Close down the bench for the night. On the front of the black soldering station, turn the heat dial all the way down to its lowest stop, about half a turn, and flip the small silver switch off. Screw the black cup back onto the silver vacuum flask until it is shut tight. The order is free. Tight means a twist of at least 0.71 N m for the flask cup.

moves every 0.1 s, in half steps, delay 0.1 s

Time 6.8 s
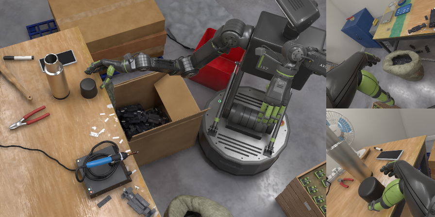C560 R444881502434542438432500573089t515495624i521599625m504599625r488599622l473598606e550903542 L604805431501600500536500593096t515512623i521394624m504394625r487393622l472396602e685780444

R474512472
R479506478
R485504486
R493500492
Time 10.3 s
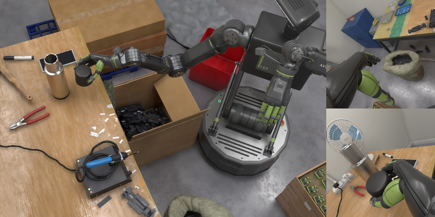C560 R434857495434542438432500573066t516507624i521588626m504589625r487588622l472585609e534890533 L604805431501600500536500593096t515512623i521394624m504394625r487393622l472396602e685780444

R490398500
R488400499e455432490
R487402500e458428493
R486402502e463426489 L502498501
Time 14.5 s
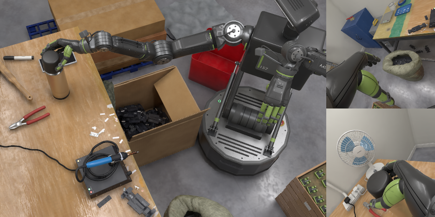C560 R407833491434543438431500573081t514500625i521596626m504597625r487595622l473591608e515854525 L603805431501600500536500593096t515512623i521394624m504394625r487393622l472396602e685780444

Rr500502500
hold
R504498501499500502500
R504506501496500505500
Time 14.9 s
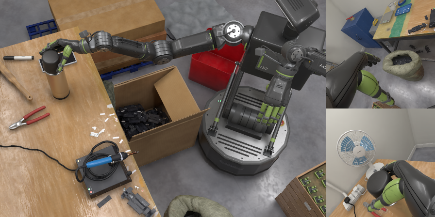C560 R406833491434543438431500573094t515492624i521602626m504602625r487602622l472601604e515854525 L603805431501600500536500593096t515512623i521394624m504394625r487393622l472396602e685780444

R502520501494500508500
R500540500487500513500e511548519
R498556499482502519500e520564523
R498566499480502522500
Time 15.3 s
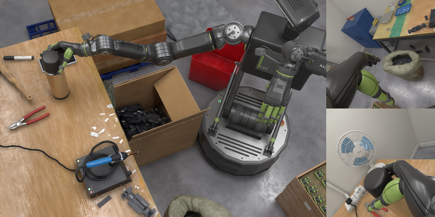C560 R406838490432536436431500573094t515492624i521602626m504602625r487602622l472601604e517861527 L603805431501600500536500593096t515512623i521394624m504394625r487393622l472396602e685780444

R498568499478500521500
R498564496480500520500
R494556495484502518500
R492546491490502513500
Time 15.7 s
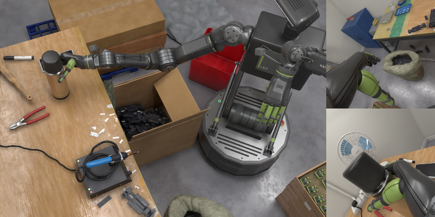C560 R405852490428514432431500573094t515492624i521602626m504602625r487602622l472601604e523874529 L603805431501600500536500593096t515512623i521394624m504394625r487393622l472396602e685780444

R491534488494500508500
R495520491
R498510496497500500500
R500504497i500499500
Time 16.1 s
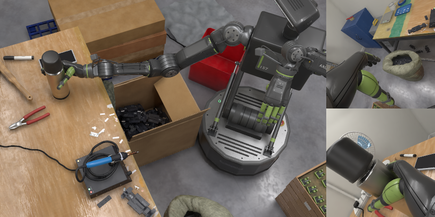C560 R403860488427506432431500573095t515492624i521602625m504602625r487602622l472601604e525876524 L603805431501600500536500593096t515512623i521394624m504394625r487393622l472396602e685780444

hold
hold
hold
hold
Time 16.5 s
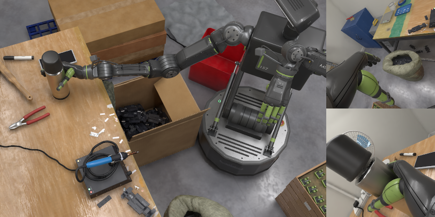C560 R402861487427505431431500573094t515492624i521601625m504602625r487602622l472601604e525876523 L603805431501600500536500593096t515512623i521394624m504394625r487393622l472396602e685780444

hold
R503494502
R503492502
R503494502
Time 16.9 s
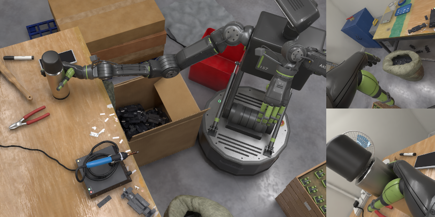C560 R403861487427505432431500573094t515492624i521601625m504602625r487602622l472601604e525876523 L603805431501600500536500593096t515512623i521394624m504394625r487393622l472396602e685780444

hold
hold
R500496500t500504500i500495500m500495500r500495500l500499501
R497496500
R497496500t500504500i500496500m500495500r500495500l500497501
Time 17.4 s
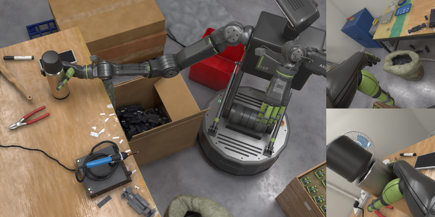C560 R402861487427505432431500573092t515493625i521600626m504601625r487601622l472601604e525876523 L603805431501600500536500593096t515512623i521394624m504394625r487393622l472396602e685780444

R499496502t500504500i500496500m500495500r500495500l500501499
R500496500t500499500i500496500m500495500r500495500
Ri500496500m500495500r500495500
Ri500496500m500495500r500495500
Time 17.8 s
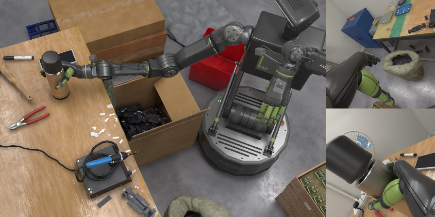C560 R401861487427505432432500573082t515497624i521593626m504594625r487594622l473598606e524874522 L603805431501600500536500593096t515512623i521394624m504394625r487393622l472396602e685780444

Ri500496500m500495500r500495500
Ri500496500m500495500r500495500
Ri500496500m500495500r500495500
Ri500496500m500495500r500495500
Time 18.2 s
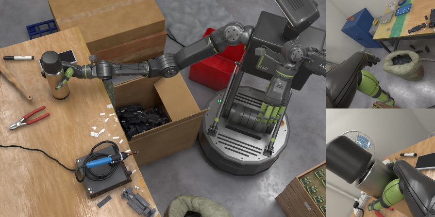C560 R401861487427505432431500573079t515494624i521588626m504588625r487588622l473598605e524874522 L603805431501600500536500593096t515512623i521394624m504394625r487393622l472396602e685780444

Ri500496500m500495500r500495500
Ri500496500m500495500r500495500
Ri500495500m500495500r500495500
Ri500495500m500495500r500495500
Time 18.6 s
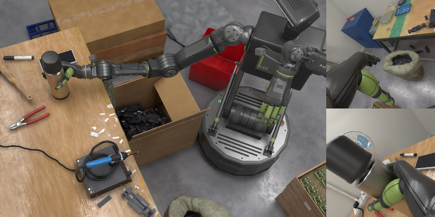C560 R401861487427505432431500573073t515494624i521584626m504582625r488581622l473599605e524874522 L603805431501600500536500593096t515512623i521394624m504394625r487393622l472396602e685780444

Ri500495500m500495500r500495500
Ri500495500m500495500r500495500
Ri501500500m500495500r500501500
Rm500495500r500501500 Lt500496501i500505501m500505500r500505500l500503502
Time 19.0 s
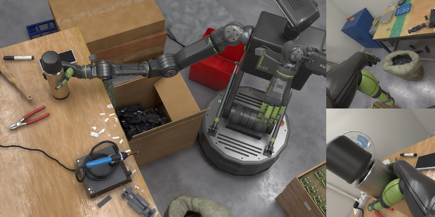C560 R401861487427505432431500573068t515494624i521578626m504575625r488577622l473599605e524874522 L603805431501600500536500593096t515512623i521394624m504394625r487393622l472396602e685780444

R503490500i500501500m500495500
R506482502t500502501i500499500m500499500l499498501 Li500505501m500505500r500505500l500503502
R516470505499500502500t501517502i500491499m500497499r500498499 Lt500495501m500500501r500503500l500503501
R533462510500498503500t502533501i500484497m500494497r500496499l500497501 Lt500490502i500504501m500501500
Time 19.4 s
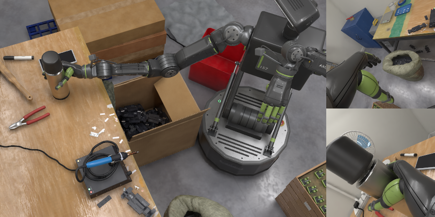C560 R402860487427505432431500573066t515494624i521579626m504572626r488578622l472598605e524874523 L603805431501600500536500593094t515508624i521400625m504399625r488398622l472399604e685780444

R556460516499494504500t503543498i499480496m501489496r500494499l501498501 Lt500497501i500501500
R577460522499492504500t503536498i499480496m501488496r500493499l501496501e525552565 Lt500494501i500503501m500503500
R593466524500492503500m501488496e533554571 Lt500492501i500504501m500504500
R600472524501490506500t502529498r501493499l500499500e540552566 Lm500503500
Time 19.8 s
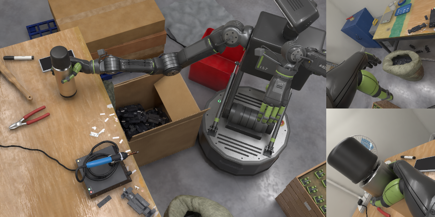C560 R413855490429504429429500571051t515508625i520576624m504572625r487577621l473594607e529884532 L603805431501600500536500593086t515502626i521402626m504400625r488400622l472401605e686780444

R601480513501488506500r501492499l500495502e544548557 Lt500507499i500497499m500499500
R600486499501488506500e543540546 Lt500510498m500498500
R596492481501486506500e544536532
R595498465499484507500i501480496l500497501e545534520
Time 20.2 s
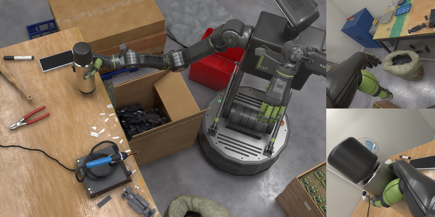C560 R435852493435502424424497565051t516508625i520576624m504571625r487577622l472591608e539895544 L603805431501600500536500593086t515502626i521402626m504401626r488400622l472401605e685780444

R596500455499482507500e546532513
R596502451501482508500e544530509
R596502448501482508500e544528506
R595502450499482507500t499530498r500492499l501498501e542524505
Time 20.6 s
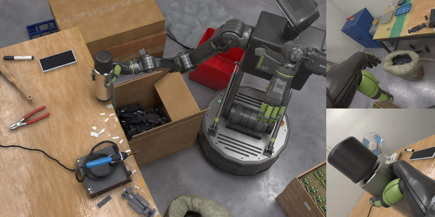C560 R456853484445499417417494555051t516507625i521576624m504571625r488576622l472591609e549903546 L603805431501600500536500593090t515505624i521401626m504401626r488400622l472401605e685780444

R595502450499482507500e543522503 L504498501500494503500
R596502448499482507500e544522502 L504498501501486506500
R596504448501482508500t499530498l501498501e544520499 L504498501501474508500
R595504450501482508500e544518499 L503500502501462511500
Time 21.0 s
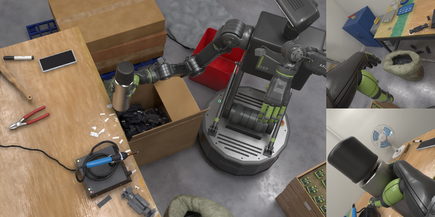C560 R477855472456496410411490544051t516507625i521575624m504571625r487576622l472592608e560908546 L603805431499600500531500595090t515506624i521401626m504401626r488400622l472401605e685780445

R595504450501482506500e545516497 L498506503500454513500e480484520
R595504450501482506500i500482497r501492498l501500500e545514494 L490514503502450514500e477476530
R596506448499482507500l501497501e542512497 L482526504502450514500e466482527
R596506448501482508500l501500500e525506510 L474536505502452514500e455496518
